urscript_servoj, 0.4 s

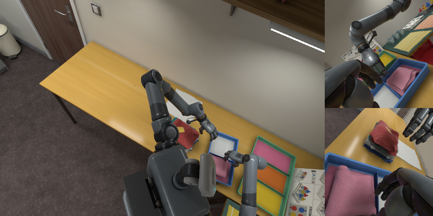R joints 47 26 -49 89 77 -81 -54, 525 14 922, 4 -11 -99, -34 93 -12, 40, tips 17 19 124, 26 75 125, 6 75 125, -15 76 121. L joints 77 107 -119 128 -5 19 66, 421 215 1008, 12 -23 -96, -46 85 -26, 60, tips 17 -9 124, 27 -84 125, 6 -85 125, -16 -85 121. Torso joints 737. Base. Camera -136 -46 2115, 28 43 -86, 92 -37 11
servoj([0.8207, 0.4540, -0.8508, 1.5458, 1.3362, -1.4090, -0.9447]) # right
rq_move(149) # right
set_thumb([0.017, 0.019, 0.124]) # right
set_index([0.026, 0.075, 0.125]) # right
set_middle([0.006, 0.075, 0.125]) # right
set_ring([-0.015, 0.076, 0.121]) # right
servoj([1.3412, 1.8618, -2.0713, 2.2410, -0.0910, 0.3328, 1.1561]) # left
rq_move(97) # left
set_thumb([0.017, -0.009, 0.124]) # left
set_index([0.027, -0.084, 0.125]) # left
set_middle([0.006, -0.085, 0.125]) # left
set_ring([-0.016, -0.085, 0.121]) # left
set_torso([0.737])
set_base([0.000, 0.000, 0.0000])

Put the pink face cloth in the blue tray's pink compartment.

servoj([0.7430, 0.4932, -0.8247, 1.6763, 1.2076, -1.3249, -0.6353]) # right
rq_move(130) # right
set_thumb([0.017, 0.015, 0.124]) # right
set_index([0.026, 0.078, 0.125]) # right
set_middle([0.006, 0.078, 0.125]) # right
set_ring([-0.015, 0.078, 0.121]) # right
rq_move(96) # left
set_thumb([0.017, -0.008, 0.124]) # left
set_index([0.027, -0.085, 0.125]) # left
set_base([0.000, 0.000, -0.0002])
